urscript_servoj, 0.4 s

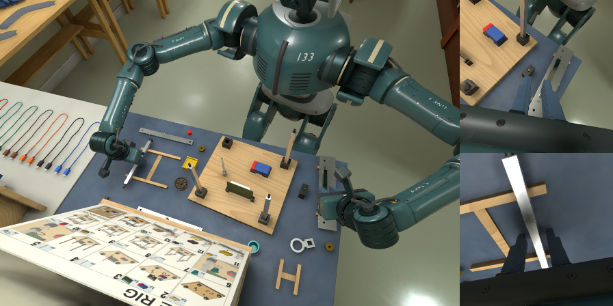R joints 88 38 -105 58 -82 91 3, 535 -345 21, -25 -7 -97, 27 -96 0, 30. L joints 110 62 -109 94 -43 101 73, 371 272 185, -50 -40 -77, -63 78 0, 17. Torso joints 347. Base. Camera 697 226 805, -40 -33 -86, -55 83 -6
servoj([1.5438, 0.6681, -1.8242, 1.0101, -1.4272, 1.5956, 0.0564]) # right
rq_move(184) # right
servoj([1.9162, 1.0758, -1.9019, 1.6419, -0.7516, 1.7652, 1.2729]) # left
rq_move(215) # left
set_torso([0.347])
set_base([0.000, 0.000, 0.0000])

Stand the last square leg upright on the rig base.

servoj([1.5437, 0.6690, -1.8242, 1.0116, -1.4277, 1.5950, 0.0568]) # right
rq_move(254) # right
